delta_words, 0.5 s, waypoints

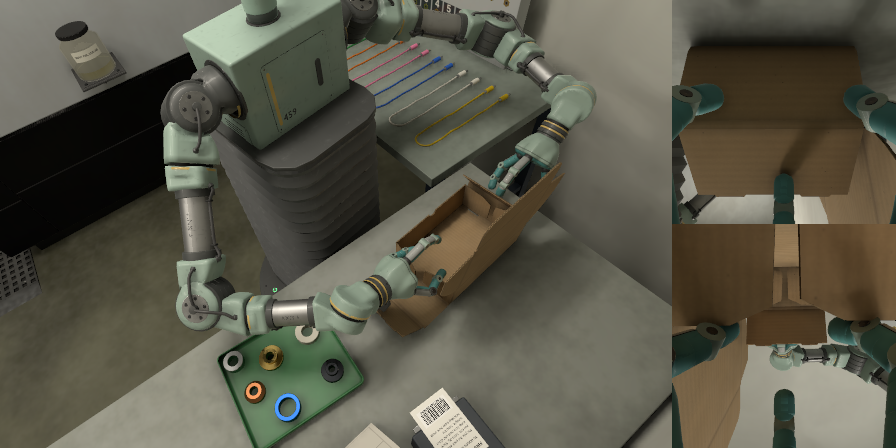R 115 763 458, 73 29 62, -44 -50 75, 73, tips 0 -45 147, 38 22 147, -38 22 146. L 321 776 623, -57 67 -48, 82 37 -44, 96, tips 0 56 146, 49 -28 147, -48 -28 147. Base. Camera 869, -9 80 59, 99 12 0

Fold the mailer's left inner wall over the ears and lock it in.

R down 9 near 1 tipaway 0 open 10t500491500i506497500m500500500 L left 29 down 17 near 25 tipaway 5 tipright 6 open 1t500500500i500499500m500500500 B500500500
